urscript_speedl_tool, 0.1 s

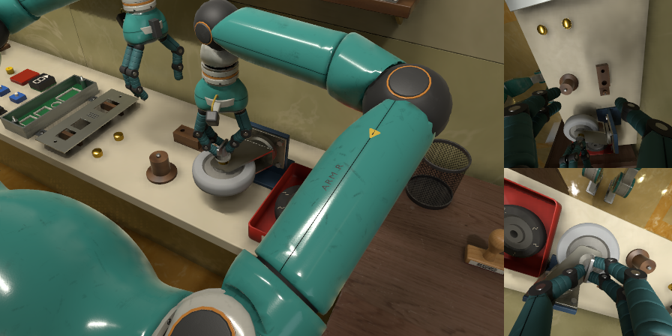R -49 490 580, -1 100 2, -100 -1 9, 3, tips 0 -12 145, 12 13 146, -12 4 146. L -187 444 726, 10 99 -10, 69 0 73, 79, tips 0 49 145, 12 -48 147, -12 -48 147. Base. Camera 624, 1 69 73, 100 -1 0

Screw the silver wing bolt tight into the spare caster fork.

speedl(in_tool([-0.002, 0.005, -0.001, -0.03, 0.00, 0.37]), a=5) # right
rq_move(244) # right
set_thumb([0.000, -0.013, 0.002]) # right
set_index([0.000, 0.013, 0.002]) # right
set_middle([0.000, 0.015, 0.002]) # right
speedl(in_tool([0.000, 0.000, 0.000, 0.00, 0.00, 0.00]), a=5) # left
rq_move(94) # left
set_thumb([0.000, 0.000, 0.000]) # left
set_index([0.000, 0.000, 0.000]) # left
set_middle([0.000, 0.000, 0.000]) # left
set_base([0.000, 0.000, 0.00])
